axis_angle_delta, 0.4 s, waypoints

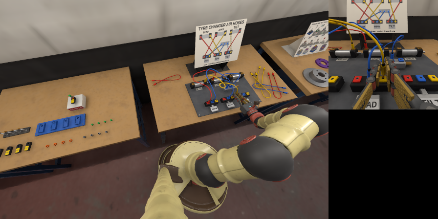R 623 -295 91, 89 40 -22, 42 -91 3, 12. Base. Camera 36 197 862, 41 8 -91, 18 -98 0

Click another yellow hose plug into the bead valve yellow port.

position: 0.1 0.1 -0.3; rotation: 0.20 -0.95 -0.23 0.1; gripper: 0.0
base: 0.0 0.0 0.0
